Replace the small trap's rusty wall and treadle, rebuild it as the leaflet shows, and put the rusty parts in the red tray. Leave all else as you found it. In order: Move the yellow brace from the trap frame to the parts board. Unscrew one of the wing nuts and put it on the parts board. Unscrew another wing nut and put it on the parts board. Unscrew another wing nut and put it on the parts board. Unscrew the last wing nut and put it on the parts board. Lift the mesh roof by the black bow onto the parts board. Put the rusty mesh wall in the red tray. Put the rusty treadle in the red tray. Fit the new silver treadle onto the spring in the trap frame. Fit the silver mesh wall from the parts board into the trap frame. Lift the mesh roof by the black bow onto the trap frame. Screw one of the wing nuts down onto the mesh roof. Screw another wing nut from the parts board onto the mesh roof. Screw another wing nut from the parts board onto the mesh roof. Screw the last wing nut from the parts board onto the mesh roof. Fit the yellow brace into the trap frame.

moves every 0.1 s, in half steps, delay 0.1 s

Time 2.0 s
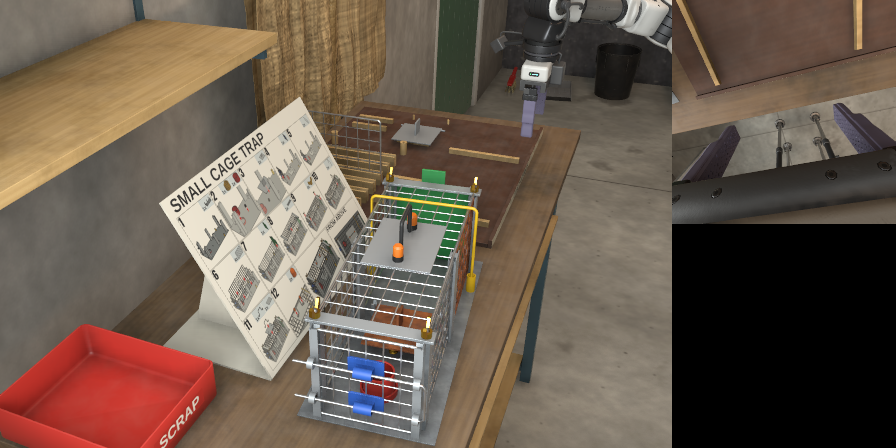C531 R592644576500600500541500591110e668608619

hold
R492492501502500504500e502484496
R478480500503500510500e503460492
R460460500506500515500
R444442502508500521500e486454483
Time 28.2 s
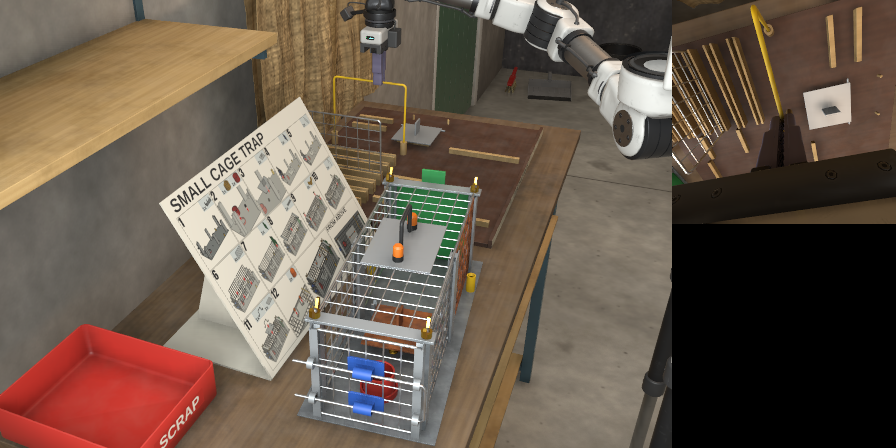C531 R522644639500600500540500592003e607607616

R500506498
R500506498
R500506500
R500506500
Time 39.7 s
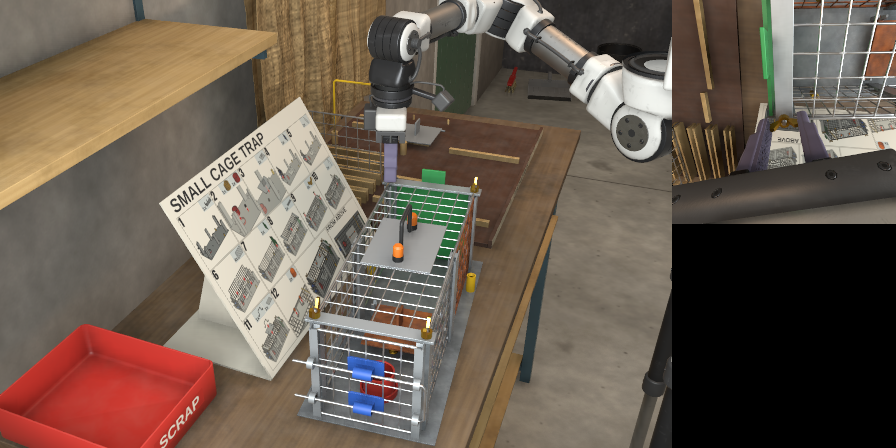C531 R520645527500600500492500400031e577594597

R498500498500470500500
R498500498500472500500
R498500498500472500500
R498500498500472500500
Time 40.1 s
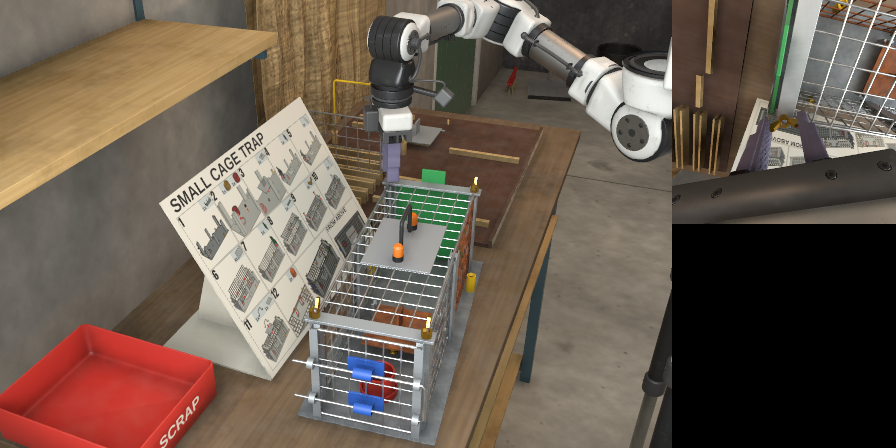C531 R520645527500600500513500401031e576597597

R498500498500476500500
R498500498500482500500
R498500498500490500500
hold
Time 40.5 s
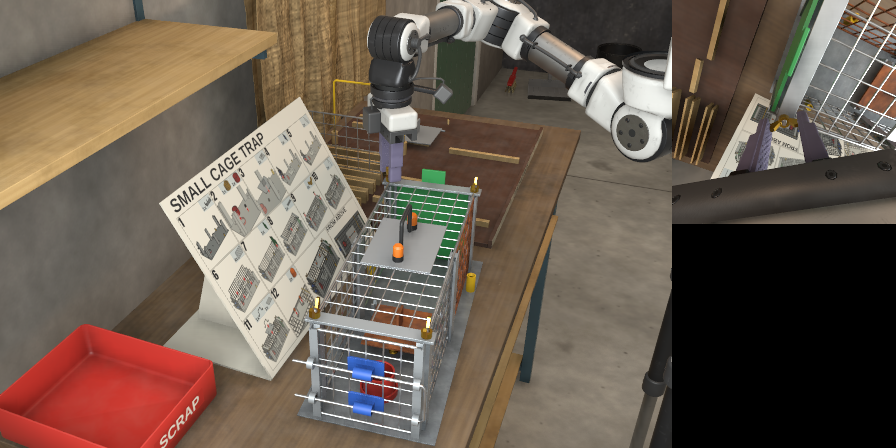C531 R520645527500600500529500404031e575599598

hold
R498500498500460500500
R498500498500422500500
R498500498500402500500
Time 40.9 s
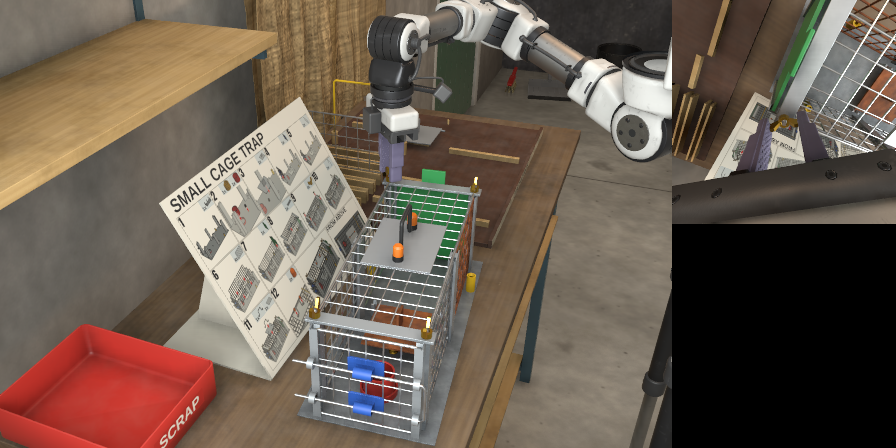C531 R520645527500600500539500408031e575600598

R500500498500402500500e494514501
R500500498500402500500e500500500
R500500498498408500500
R500500498498438500500
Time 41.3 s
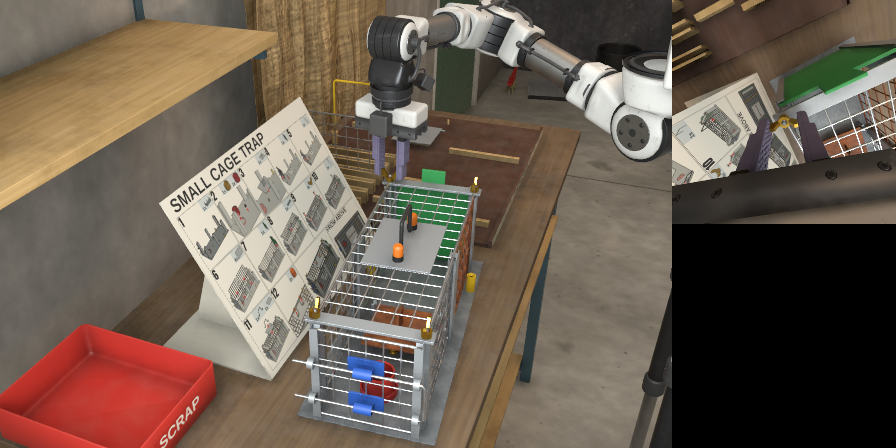C531 R520645527500600500589500454031e574603598

hold
hold
hold
R500500498500458500500e506482499
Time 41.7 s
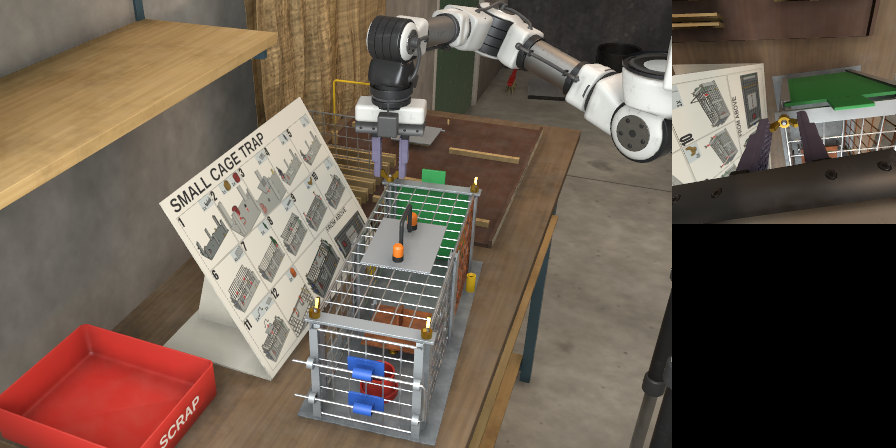C531 R520645527500600500598500479031e573604598

R500500498500418500500
R502500498500398500500e498508500
R502500498498396500500e502496500
R502500498498396500500
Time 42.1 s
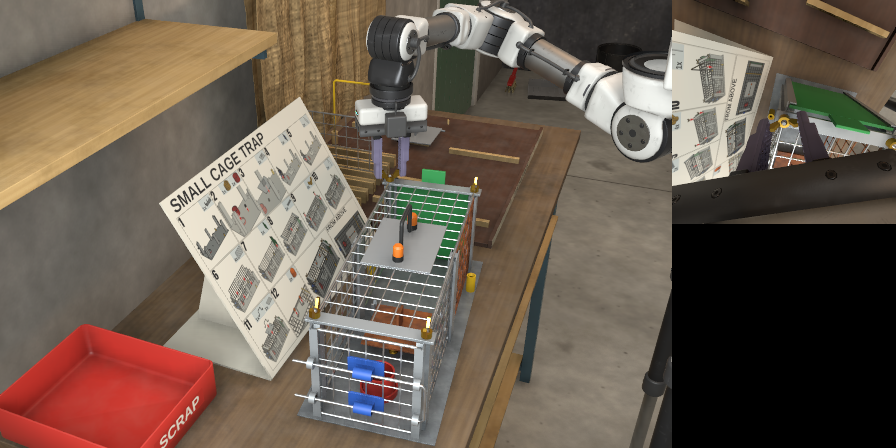C531 R520645527500600500597500524031e573604598

R502498498500396500500e500500500
R502498498500396500500e504492500
R502498498500402500500
R502500498500436500500
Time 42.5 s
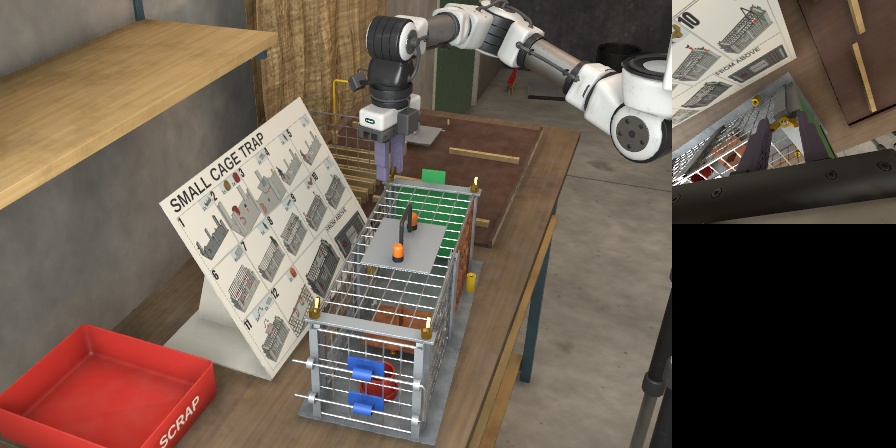C531 R520645527500600500556500583031e574602598

hold
hold
hold
R504500498500500500515
R504500498500500500512
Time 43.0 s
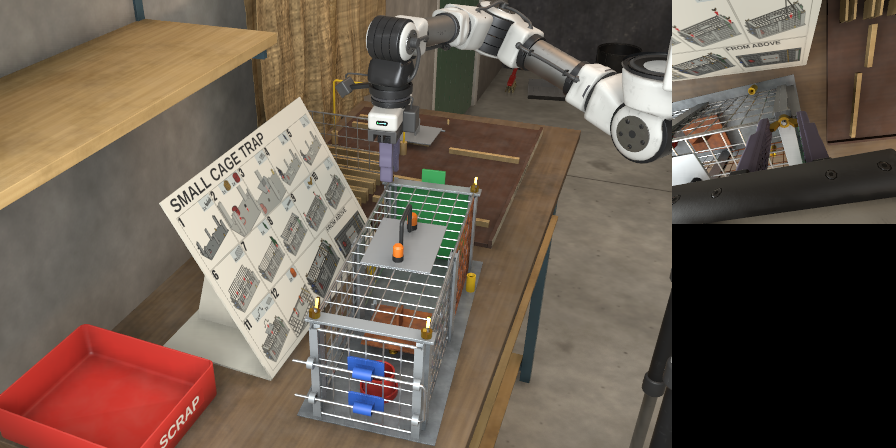C531 R520645527500600500531500595031e573604598

hold
R502498500
hold
hold
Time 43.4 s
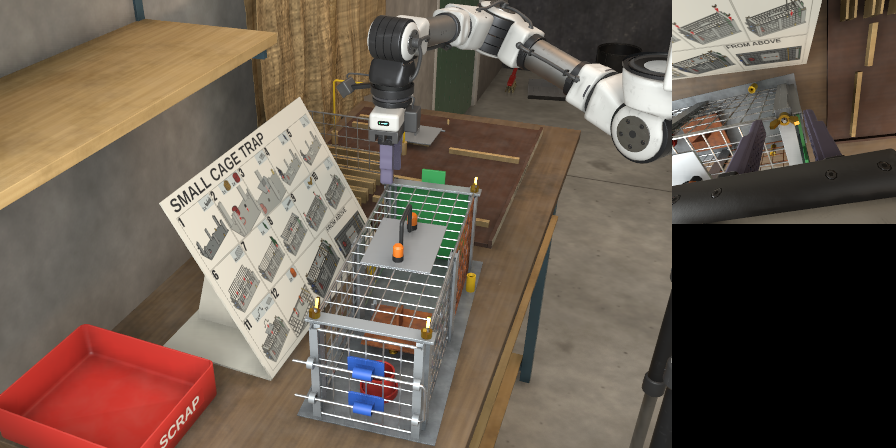C531 R520645527500600500530500595043e573604598

R500500500500514500500
R500502500500536500500
R498502500500564500500
R498500500500588500500
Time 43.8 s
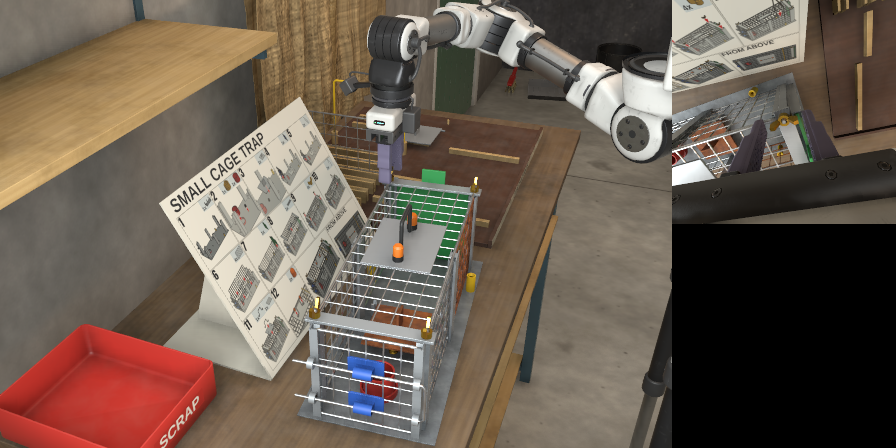C531 R520645527500600500546500589043e574603598

R500498498500602500500
R500500500500608500500
R500500500498610500500
R500500502498610500500e508486501
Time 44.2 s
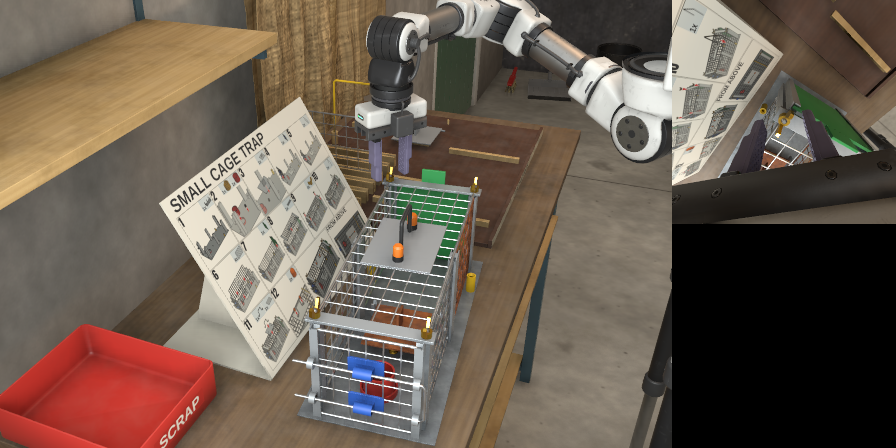C531 R520645527500600500593500537043e576596597

R502498500500610500500
R500500500500610500500e498502500
R500500500500610500500e500502500
R500500500500608500500e500504500
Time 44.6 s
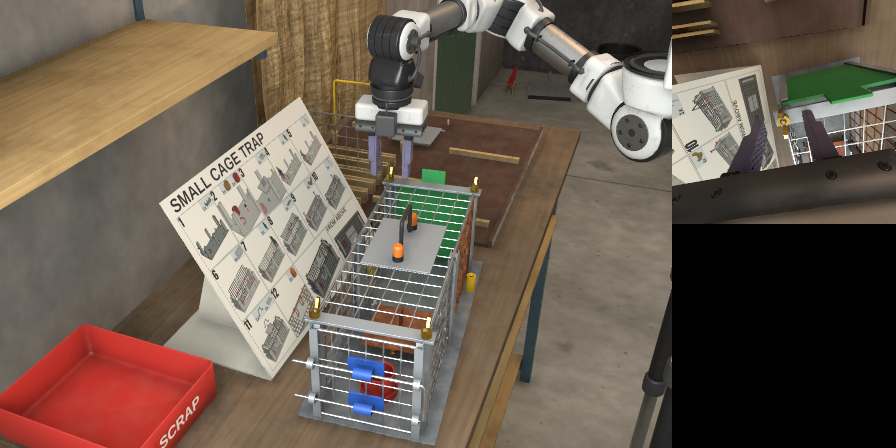C531 R520645527500600500592500461043e577593597

R500500500500608500500e500500500
R500500500500610500500e502494500
R500500500500610500500e498502500
R500500500500610500500e500500500
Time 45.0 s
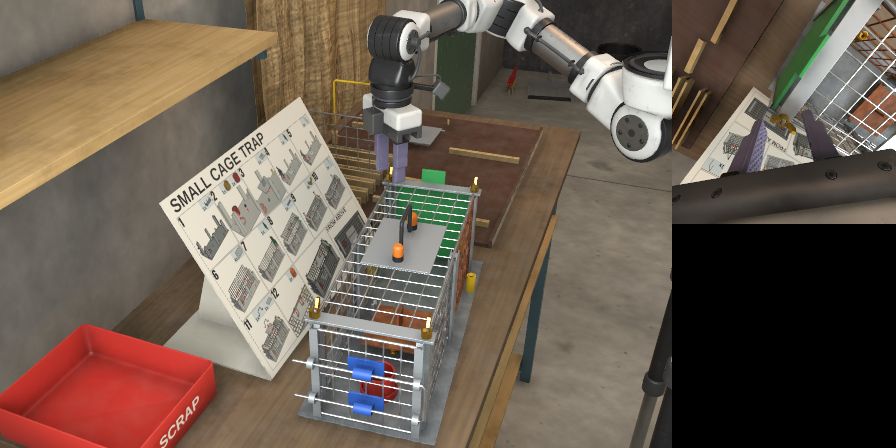C531 R520645527500600500538500408043e577593597

R500500498500598500500e494514501
R500500500500580500500
R500502500500554498500
R500500502500526500500
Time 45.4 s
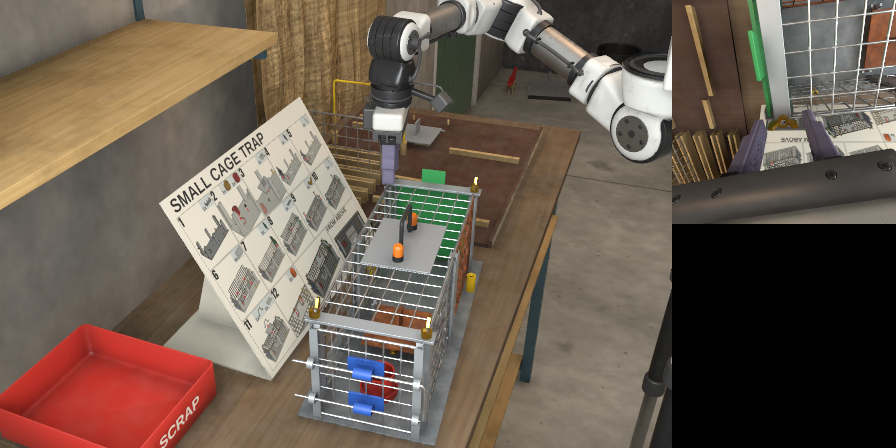C531 R520645527500600500475500403043e577595597

hold
R500500500500500500500
hold
R500500500500500500460
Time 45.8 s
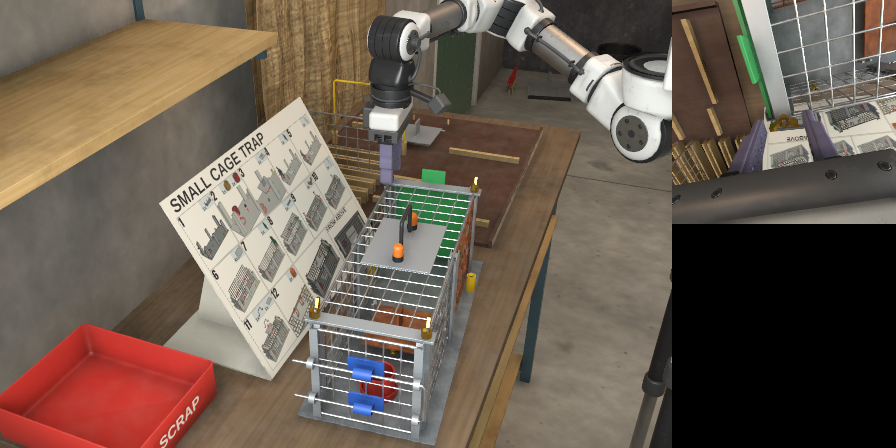C531 R520645527500600500469500405043e578593597

R500500500500500500460
R500500500500500500460
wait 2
R500500500500500500468
hold
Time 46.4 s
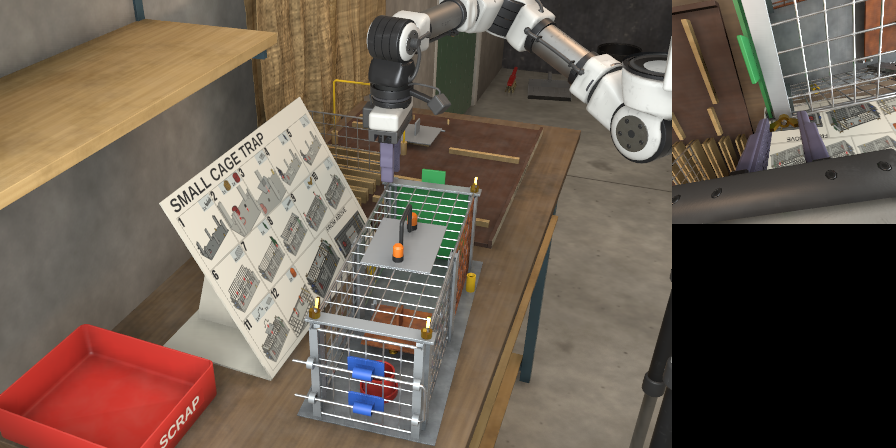C531 R520645527500600500469500405031e577593597

hold
R500500498500486500500e494512503
R500500498500464500500
R500500498500436500500
R500500500500412500500
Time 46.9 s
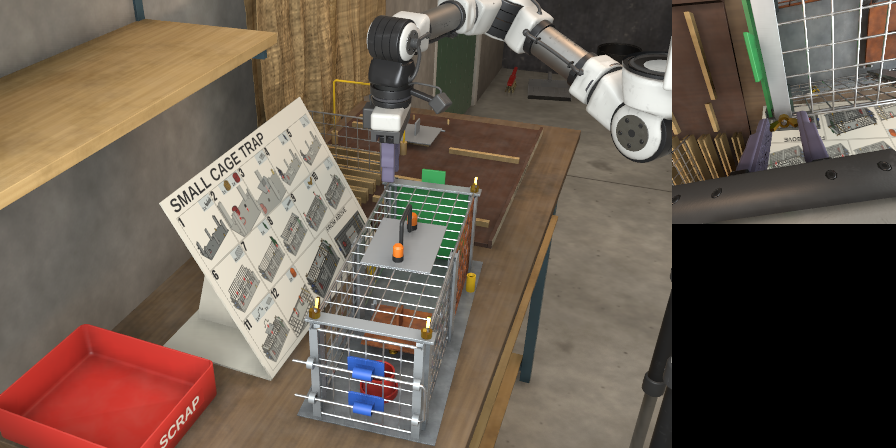C531 R520645527500600500479500402031e577595597

R500500500500396500500
R500500498500390500500
R500498498500390500500
R500498498500390500500e498508500
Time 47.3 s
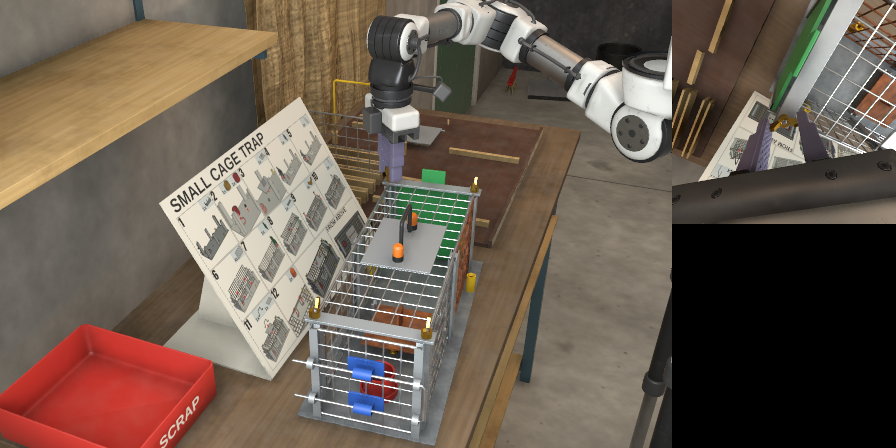C531 R520645527500600500546500411031e574601598

R500498498500390500500
R500498498500390500500e500500500
R500498498498390500500e502494502
R500498498498390500500
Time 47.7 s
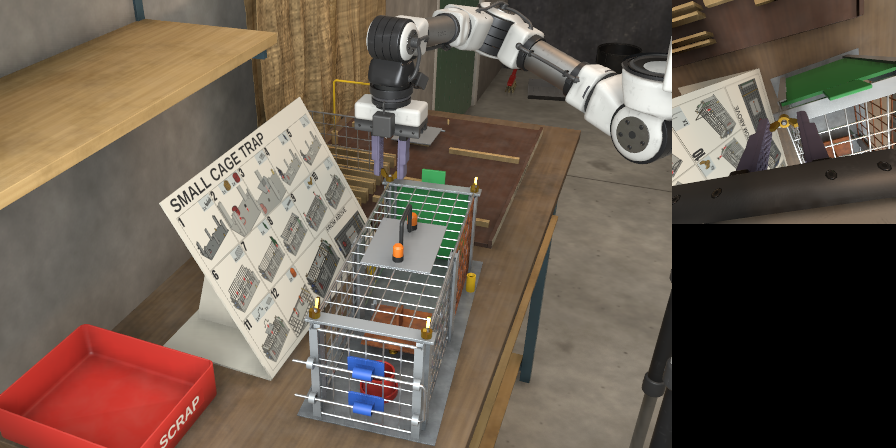C531 R520645527500600500595500468031e573604598

R500498498500390500500e502496500
R502498498500390500500e502496500
R502498498498390500500
R502498498498390500500e502496500
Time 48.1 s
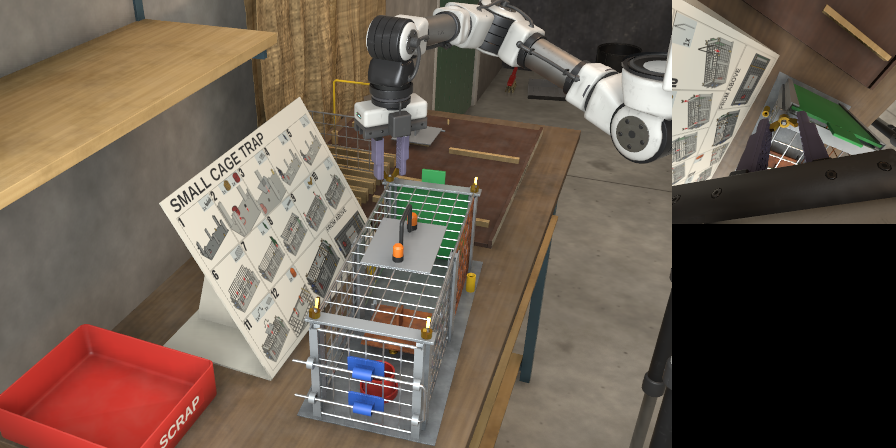C531 R520645527500600500590500544031e574603598

R502498498500400500500
R502498498500420500500
R502498498498446500500
R502498498498474500500
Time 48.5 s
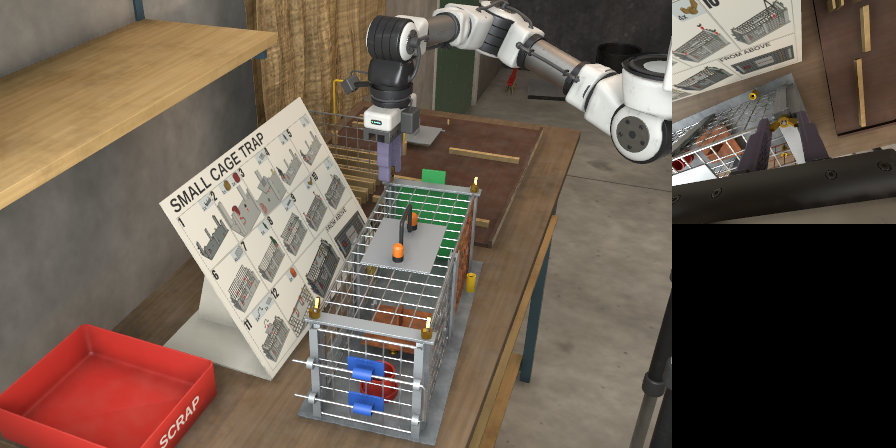C531 R520645527500600500541500591031e573604598

hold
hold
hold
hold
R502496498
R502494498
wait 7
R502494498500500500514
R502494498500500500512
hold
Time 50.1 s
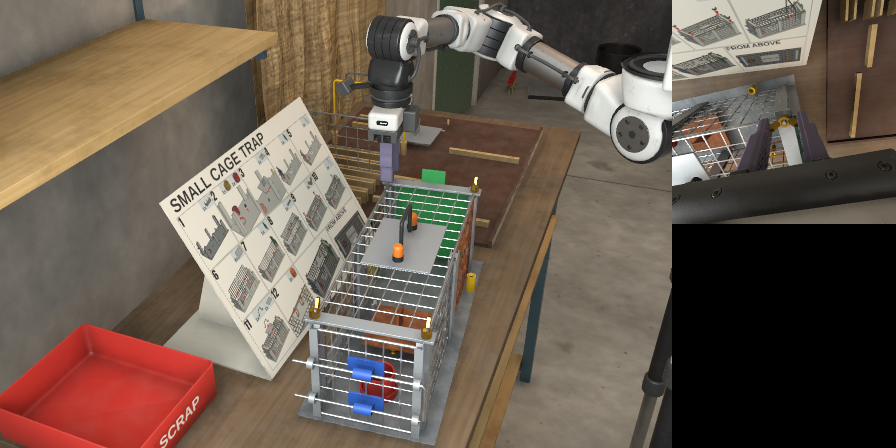C531 R520645527500600500530500595031e573605598

hold
hold
hold
R500502500498514500500
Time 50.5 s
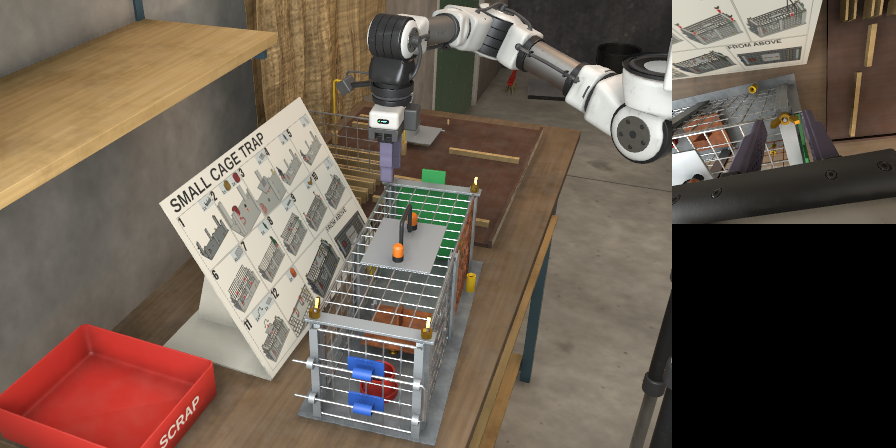C531 R520644527500600500530500595043e573604598

R500502500500536500500
R500500502500564500500
R500500500500588500500
R500500500500604500500e516460498
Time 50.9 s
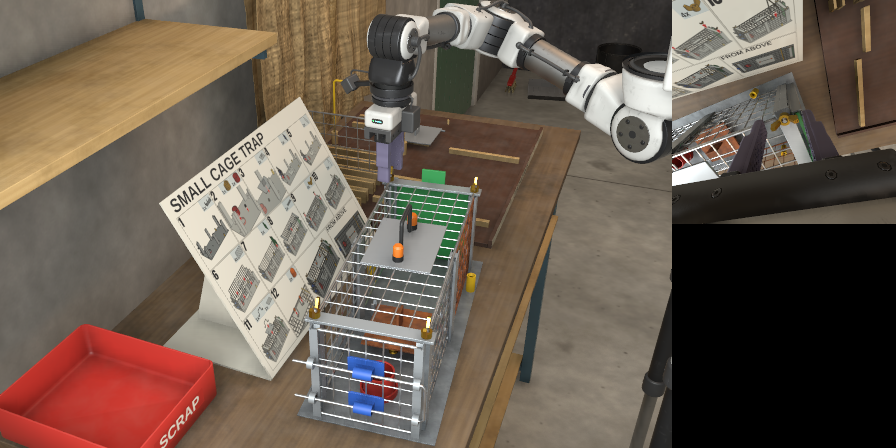C531 R520644527500600500552500586043e574603598

R500500500500608500500
R500500500500610500500
R502500500498610500500e510476497
R500500500498610500500e504494502
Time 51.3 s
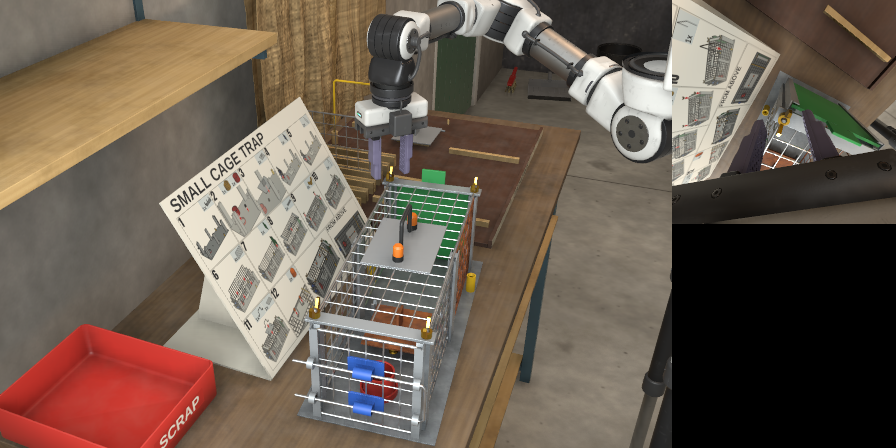C531 R520644527500600500596500527043e577595597

R500500500500610500500
R500500500500610500500e498504500
R500500500500608500500e498504500
R500502500500608498500e494514503
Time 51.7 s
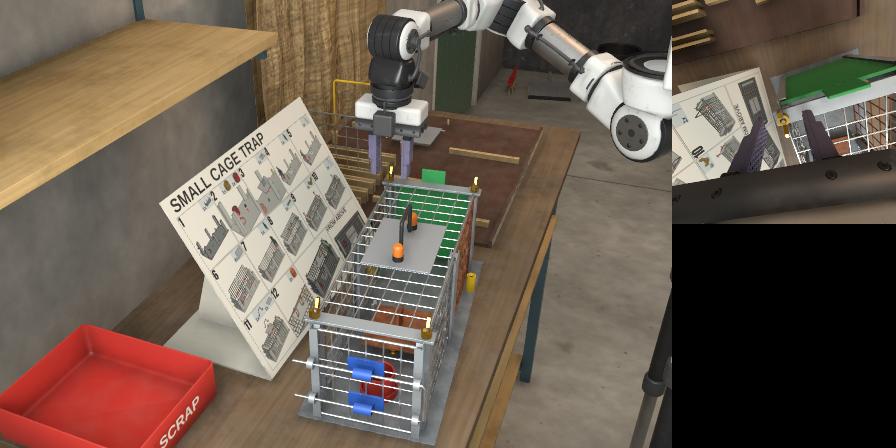C531 R520644527500600500588500452043e577593597

R498500500500610500500
R500500500500610500500e498506500
R500500500500610500500e500502502
R500502500500598500500
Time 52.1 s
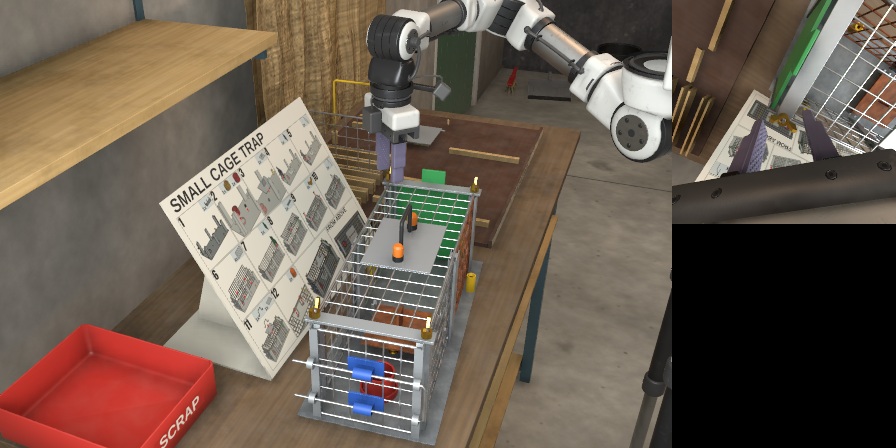C531 R520644527500600500529500404043e577593597

R500500500500580500500e502496500
R500500500500554500500e494518503
R500500500500526500500
hold
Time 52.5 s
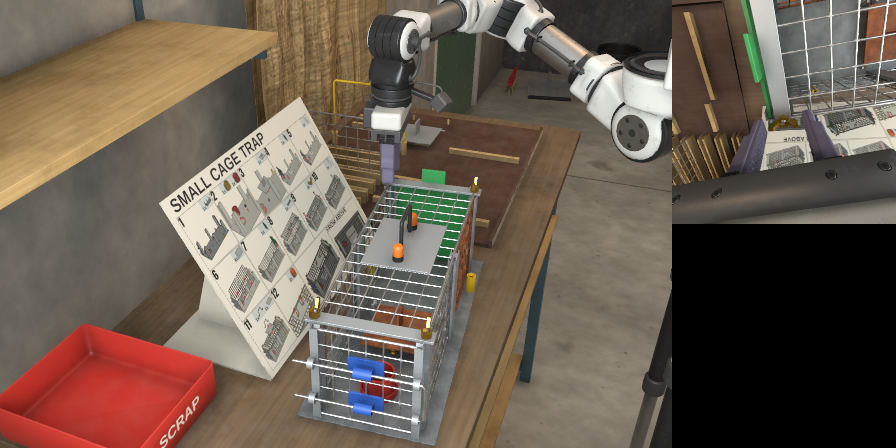C531 R520644527500600500472500404043e577594597

hold
R500500500
hold
hold
hold
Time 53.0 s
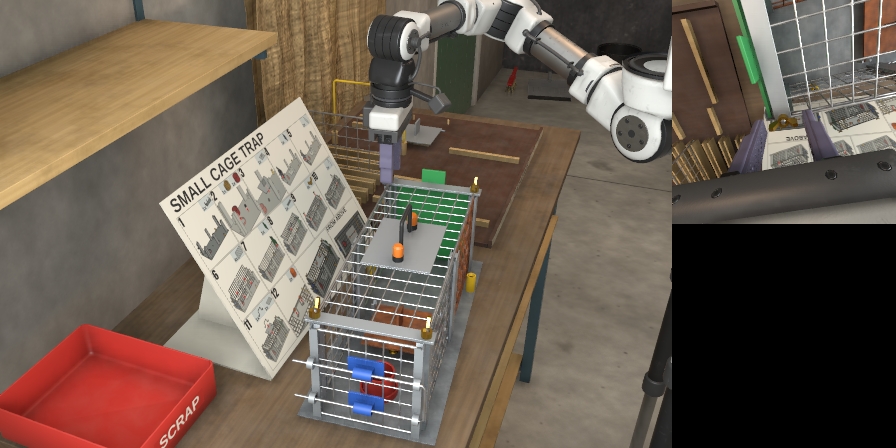C531 R520644527500600500469500405043e577595597

R498502500
hold
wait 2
R502498500500500500460
R502500500500500500460
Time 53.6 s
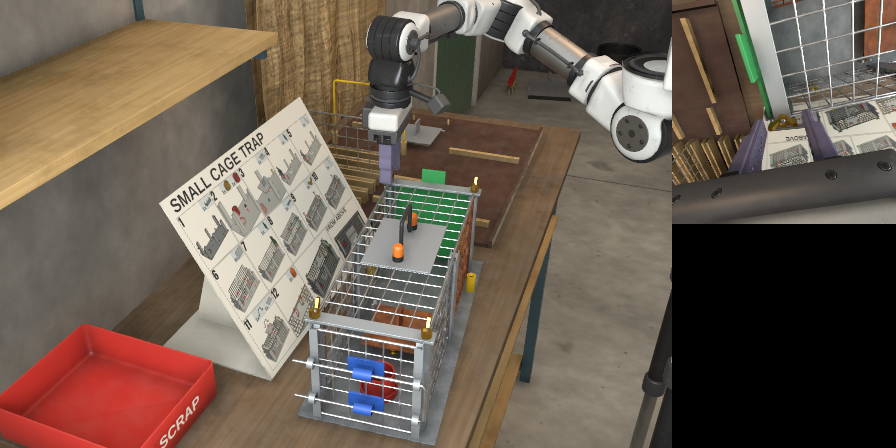C531 R520645527500600500469500405043e577595597

R500500500500500500460
hold
R498500498500500500469
hold
R498500498498496500500
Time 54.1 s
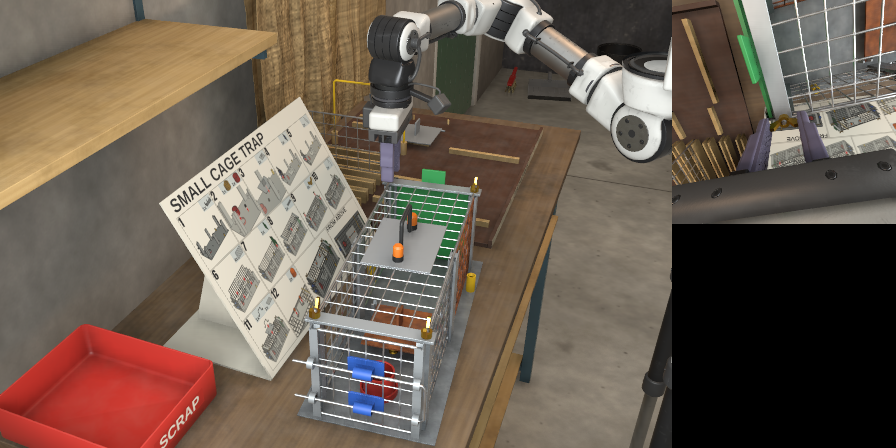C531 R520645527500600500469500405031e577595597

R498500498500476500500
R498500498500452500500
R498498498498422500500
R498498498500402500500
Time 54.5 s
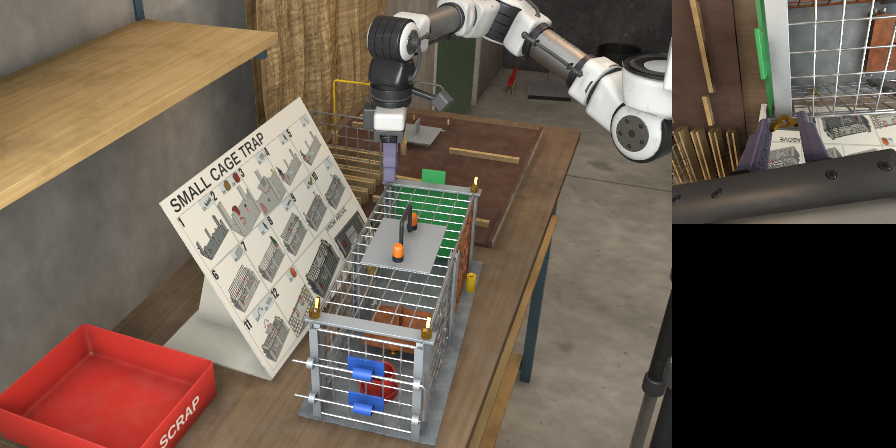C531 R520645527500600500491500400031e576596597

R498498498500392500500
R498498496498390500500
R498498496498388500500e496508500
R498498496498388500500
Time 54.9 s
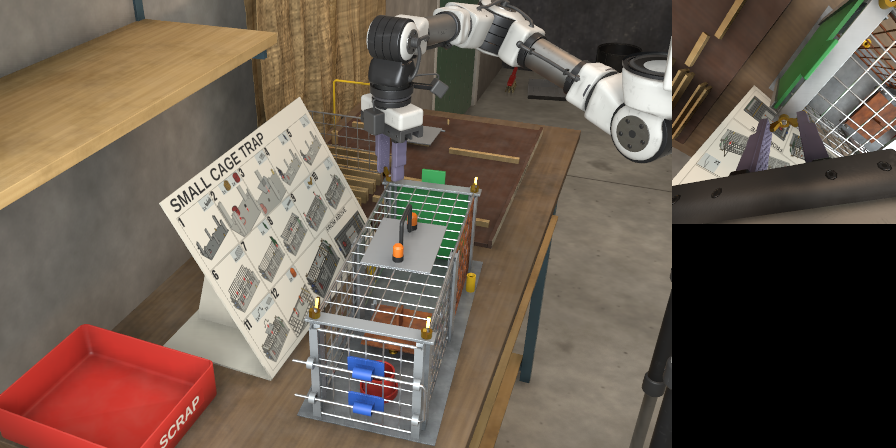C531 R520645527500600500562500421031e574603598

R498498496498390500500e500498500
R498498496498390500500e500498500
R500498496498388500500
R500498496498388500500e500498498
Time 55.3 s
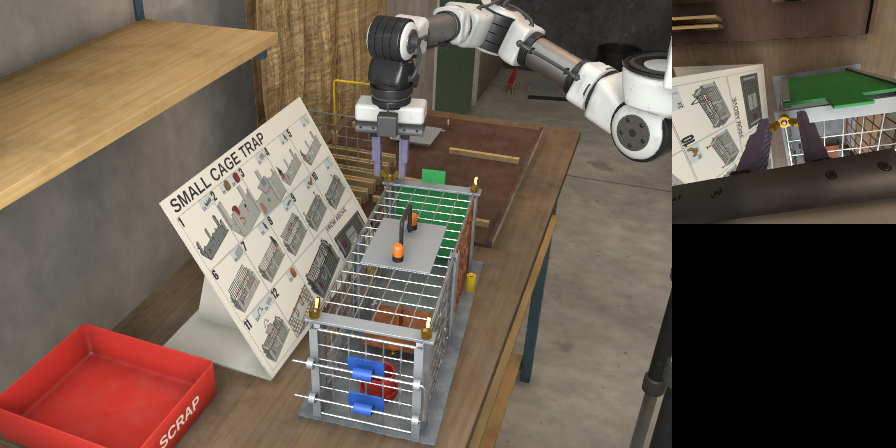C531 R520645527500600500599500487031e574602598

R500496496498388500500e500496498
R500496496498390500500e498502498
R500496496498388500500e500496498
R500496496498392500500
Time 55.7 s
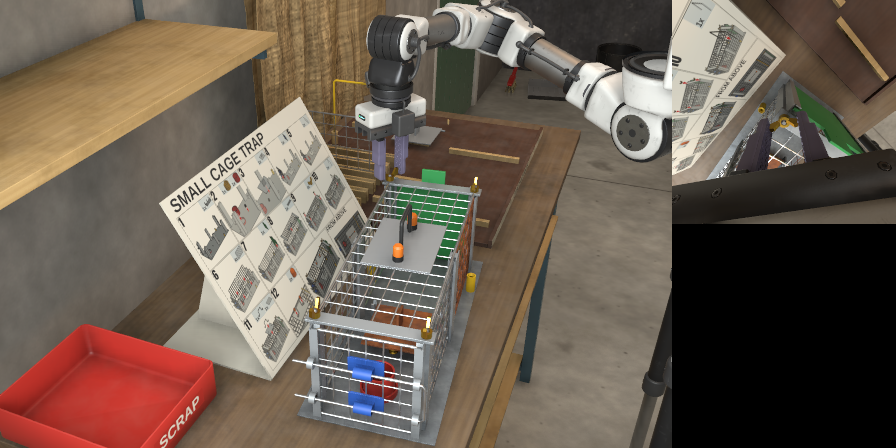C531 R520645527500600500580500560031e574603598

R500496496500408500500e496506498
R500496496500430500500e504486498
R502496496500460500500
R502496496500484500500
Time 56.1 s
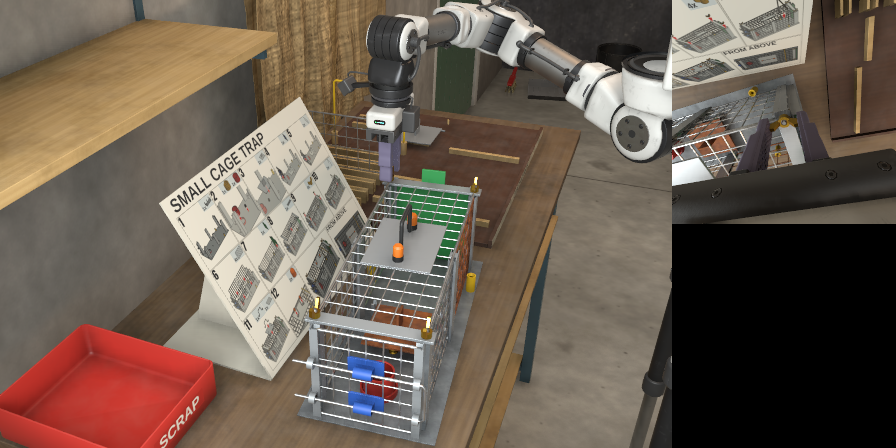C531 R520645527500600500534500594031e574602598

hold
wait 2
R500500500
hold
hold
